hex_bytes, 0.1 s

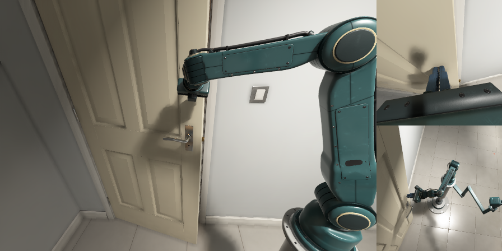R 20 171 605, 2 57 82, 99 9 -8, 4. Camera 1397, 0 45 89, 100 0 0

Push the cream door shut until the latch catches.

89B8258E17EF80E80CEF7
